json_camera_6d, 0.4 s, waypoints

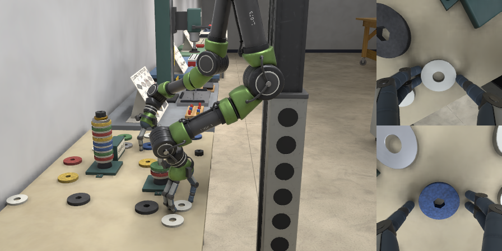R -178 87 1837, 1 96 29, 58 -25 78, 96, tips 0 -57 146, 12 56 146, -12 56 146. L -21 250 1294, 1 96 29, 74 -20 65, 64, tips 0 40 145, 12 -41 146, -12 -40 146. Base. Camera 631, -1 -96 -29
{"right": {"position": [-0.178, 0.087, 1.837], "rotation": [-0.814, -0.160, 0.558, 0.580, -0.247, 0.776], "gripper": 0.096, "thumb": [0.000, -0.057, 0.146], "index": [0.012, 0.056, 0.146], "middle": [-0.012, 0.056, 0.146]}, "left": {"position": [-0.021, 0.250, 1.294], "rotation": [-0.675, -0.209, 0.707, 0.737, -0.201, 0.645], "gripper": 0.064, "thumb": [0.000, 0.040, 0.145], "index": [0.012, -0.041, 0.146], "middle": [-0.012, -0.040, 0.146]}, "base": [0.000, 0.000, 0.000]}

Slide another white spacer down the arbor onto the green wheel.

{"right": {"position": [-0.178, 0.087, 1.837], "rotation": [-0.814, -0.159, 0.559, 0.581, -0.243, 0.777], "gripper": 0.095, "thumb": [0.000, -0.056, 0.146], "index": [0.012, 0.054, 0.147], "middle": [-0.012, 0.056, 0.146]}, "left": {"position": [-0.021, 0.248, 1.292], "rotation": [-0.676, -0.210, 0.707, 0.737, -0.221, 0.639], "gripper": 0.044, "thumb": [0.000, 0.024, 0.143], "index": [0.012, -0.027, 0.145], "middle": [-0.012, -0.027, 0.145]}, "base": [0.000, 0.000, 0.000]}
